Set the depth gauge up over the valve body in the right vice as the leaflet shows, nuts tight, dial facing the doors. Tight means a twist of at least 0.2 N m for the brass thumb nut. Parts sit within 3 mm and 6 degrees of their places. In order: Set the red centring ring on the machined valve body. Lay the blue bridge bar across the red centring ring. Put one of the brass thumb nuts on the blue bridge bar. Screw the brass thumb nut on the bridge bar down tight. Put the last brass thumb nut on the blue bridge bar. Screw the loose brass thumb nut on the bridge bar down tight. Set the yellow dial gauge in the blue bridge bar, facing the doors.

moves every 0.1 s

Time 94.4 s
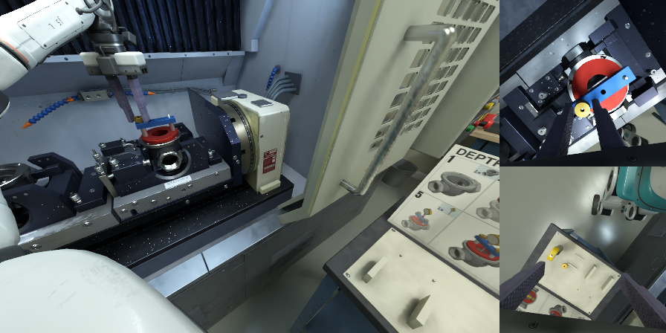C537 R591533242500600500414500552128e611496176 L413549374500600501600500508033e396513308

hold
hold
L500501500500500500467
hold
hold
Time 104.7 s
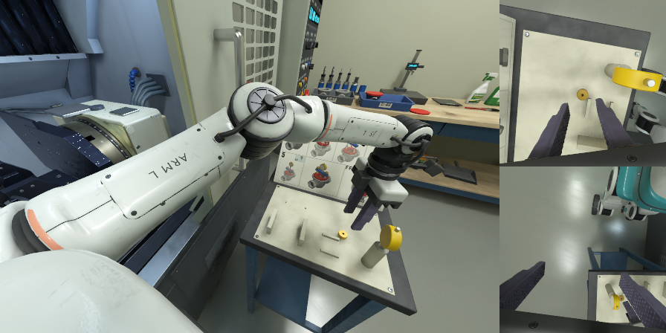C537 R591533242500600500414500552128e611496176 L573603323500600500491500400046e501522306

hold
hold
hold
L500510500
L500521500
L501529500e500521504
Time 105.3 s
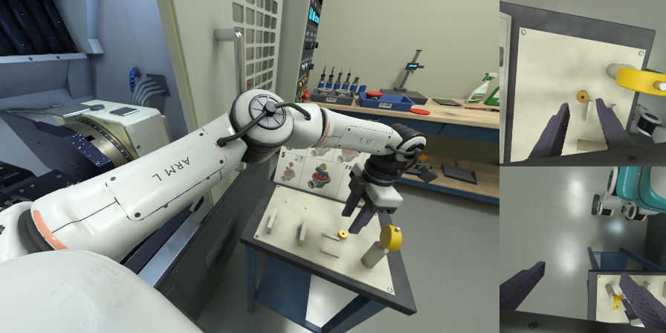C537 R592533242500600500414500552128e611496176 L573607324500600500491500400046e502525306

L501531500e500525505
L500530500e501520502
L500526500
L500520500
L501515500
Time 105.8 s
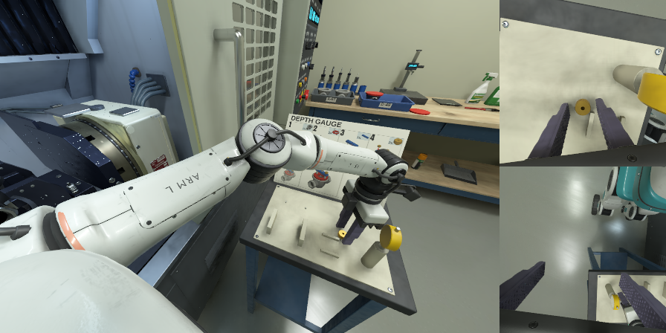C537 R591533242500600500414500552128e611496176 L573622324500600500491500400046e503535307

L500508500
hold
hold
hold
L500500500500500499460
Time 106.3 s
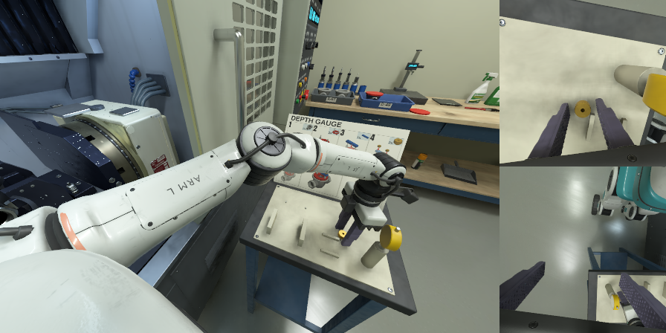C537 R591533242500600500414500552128e611496176 L573624323500600500491500400046e503536307

L500500500500500499460
L500499500500500500460
L501499500500500501464
hold
hold
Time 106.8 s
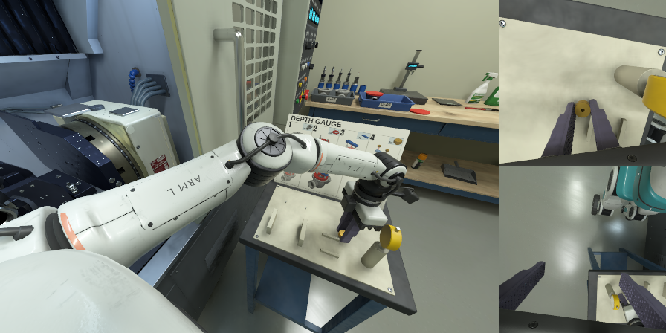C537 R591533242500600500414500552128e611496176 L573624324500600500491500400025e503536306

L499498500
L499489500500499499500
L500477500500497499500
L497464499500495500500
L493454496500493501500
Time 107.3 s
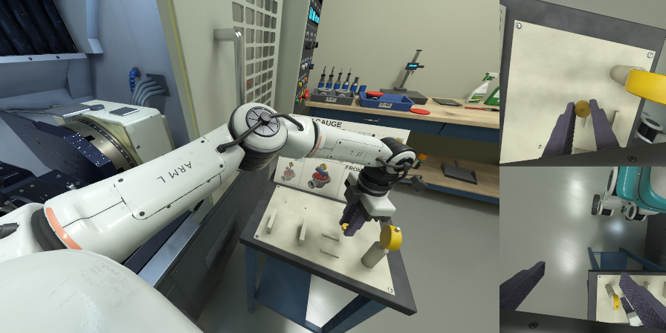C537 R591533242500600500414500552128e611496176 L572612323501600500497500400025e501530308

L487448493500492500500
L481447490500491500500
L476448487499487500500
L472449485499482501500e472458501
L470451483499477501500e471458497
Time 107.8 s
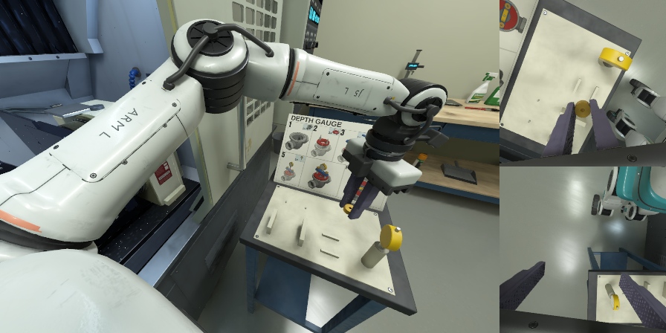C537 R592533242500600500414500552128e611496176 L560583317501600501523501403025e487507311

L468453482499475501500
L466455482499474501500
L465456481499474501500
L464456481499474500500
L463457480499474500500
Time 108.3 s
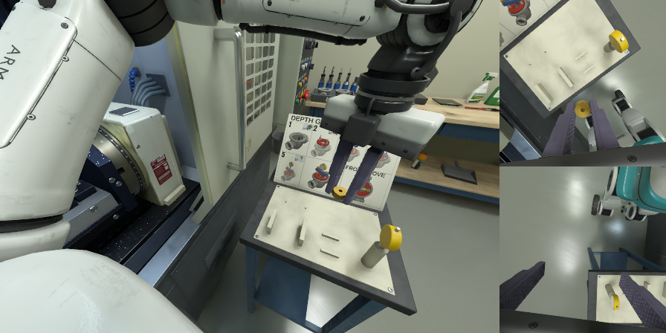C537 R591533242500600500414500552128e611496176 L541558306502600501566500425025e468487307

L463458480499474501500e465471481
L463458480499474501500
L466460481499475501500
L469464483499477501500
L475471487499482501500
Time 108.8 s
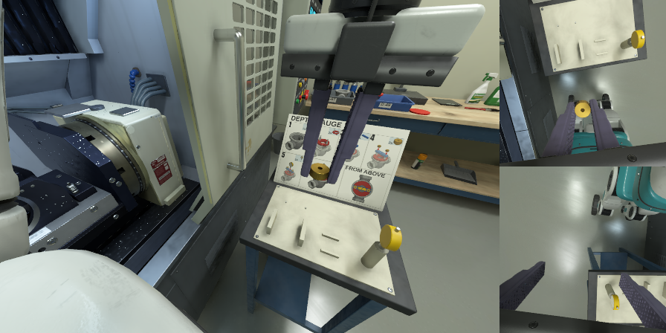C537 R592533242500600500414500552128e611496176 L523537296501600501592499462025e449474297

L481479491500487501500
L490489495500493501500e493499497
hold
hold
hold
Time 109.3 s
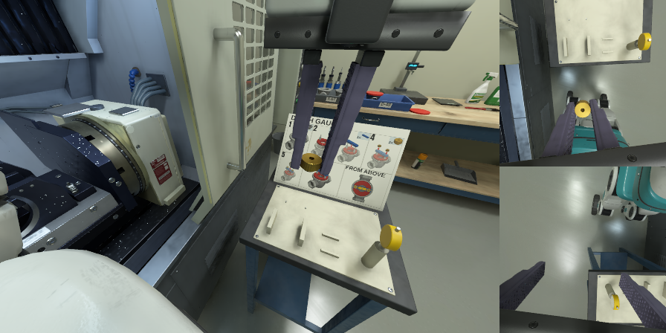C537 R591532242500600500414500552128e611496176 L519533294500600500595500470025e444473295

B500500501
B500500507
B500500519
B500500533
R499500501 L499500501 B500500545
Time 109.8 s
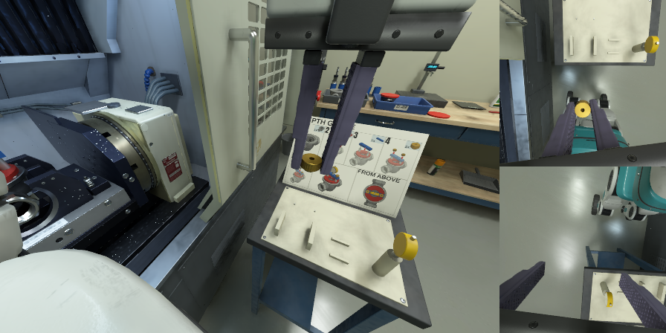C537 R591533242500600500414500552128e610496174 L520533294500600501595500470025e446473295

B500500555
L499500500 B500500564
R500500501 B500500570
L499499500500499500500 B500500573
B500500574
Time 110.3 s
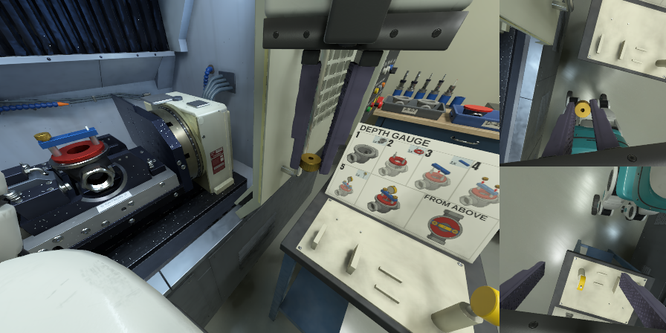C537 R591533243500600500414500552128e610495173 L519533294501600500596500471025e447473296

B500500572
B500500567
B500500560
B500500551
B500500540
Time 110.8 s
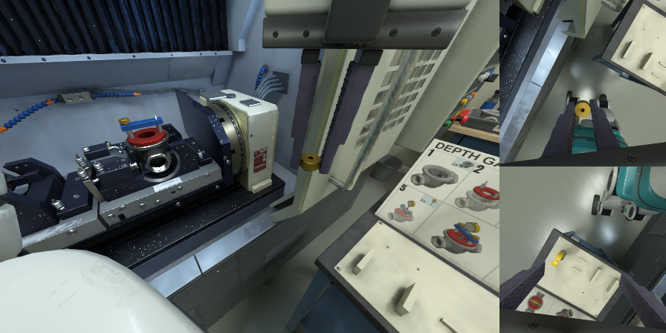C537 R591532243500600500414500552128e610495175 L519533294501600500596499471025e445473295

R500500499 B500500527
L501500499 B500500513
R501500498 L502500499500501501500
hold
L500500500500500500500
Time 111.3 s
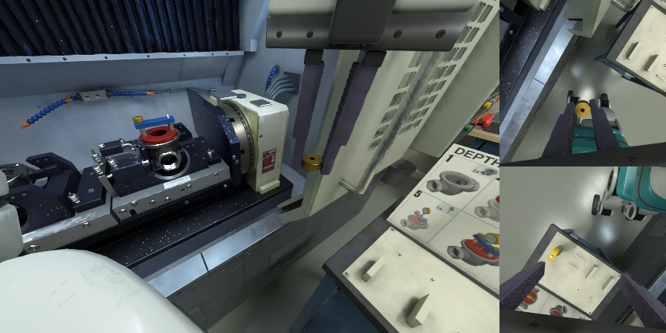C537 R592533242500600500414500552128e611496176 L520533294500600500595500470025e445473295

hold
hold
hold
L499500502500498500500
L490501511500489500500e490506508
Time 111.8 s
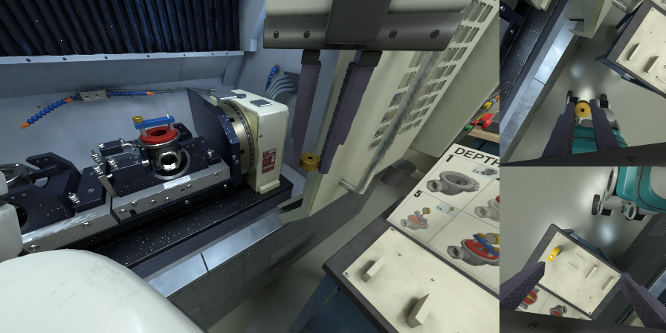C537 R592533242500600500414500552128e611496176 L519533295500600501596500473025e444473295

L479502522500477500500e480508511
L468504534500465500500e471512514
L461504542500457500500e465514513
L457505545500453500500e464518513
L455505547500451501500e466522514
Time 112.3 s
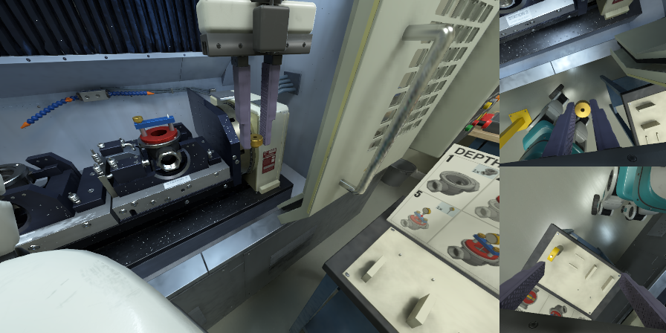C537 R592532242500600500414500552128e611496176 L499535316501600500589499546025e428480302

L455505548500450501500e469524514
L456505548501449501500e472521510
L456505548501450501500e475518505
L456505547501451501500e479519505
L455504548501453501500
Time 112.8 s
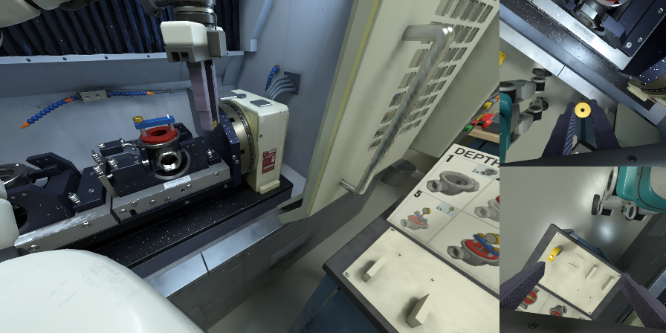C537 R592533242500600500414500552128e611496176 L475538342501600500514500599025e413492307

L455505548501458501500
L455504548501466501500
L455504548501473501500
L456504549501477501500
L456505549501477501500
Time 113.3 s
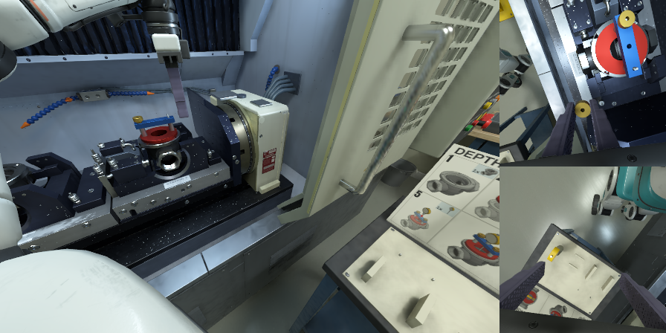C537 R592532242500600500414500552128e611496176 L450541368500600499457501590025e409499310

L457505547501478501500
L460504543501480501500
L469502535502484501500
L478501526502488501500
L488500515
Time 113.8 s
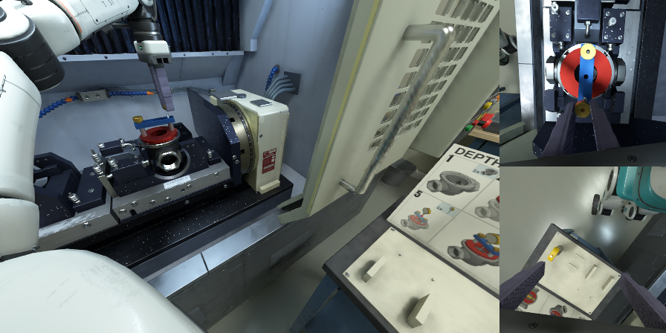C537 R592532242500600500414500552128e611496176 L432543386500600500431501573025e418501316

hold
hold
hold
hold
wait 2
L501499500
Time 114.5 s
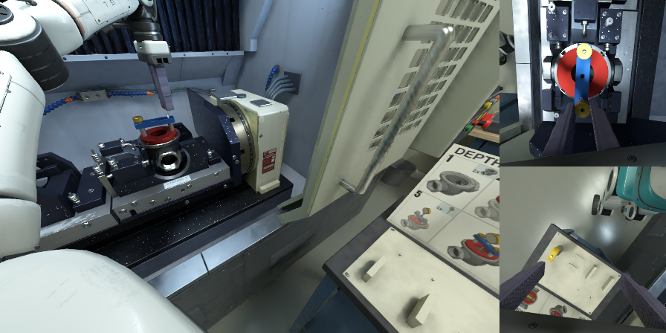C537 R592532242500600500414500552128e611496176 L432543387500600500432499573025e419502317

L501499501500499500500
hold
L500500500
hold
L499500499
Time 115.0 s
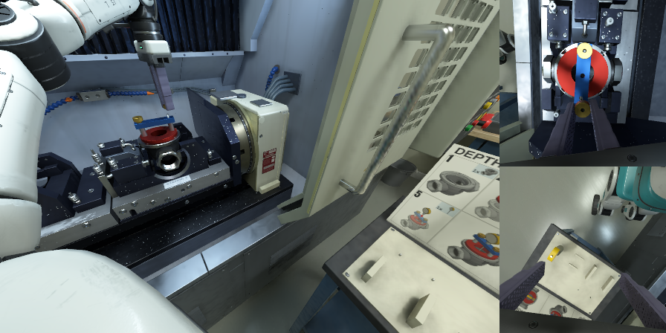C537 R592532242500600500414500552128e611496176 L432543387500600500431499572025e420501317

L499501498500501500500
L498503497
L498503497
L498503497500500499500
L498503498
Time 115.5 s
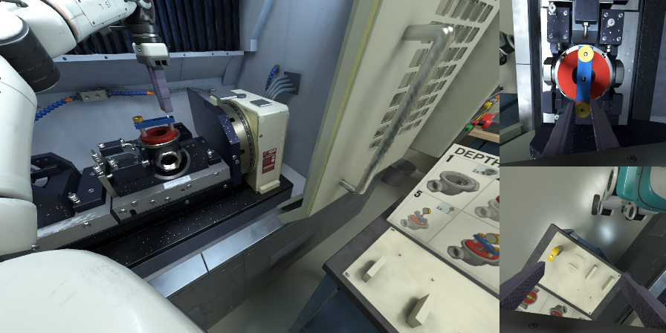C537 R592532242500600500414500552128e611496176 L431544385500600501432500573025e416502316

L499504499
L500505499
L500505500
L500504500
L500504500e497506502
